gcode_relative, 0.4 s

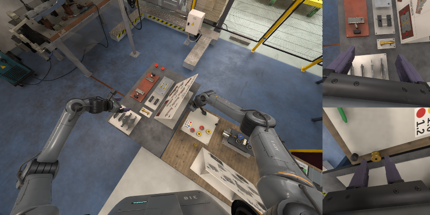R 534 -294 45, 15 2 -99, -70 71 -9, 38. L 524 229 250, 37 -41 -84, -77 -64 -3, 94. Camera 216 -4 931, 36 -3 -93, -8 -100 0

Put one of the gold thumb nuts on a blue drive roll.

T1 G91 G1 X1.7 Y1.8 Z-6.8 A2.4 B-1.6 C0.0 S37.7
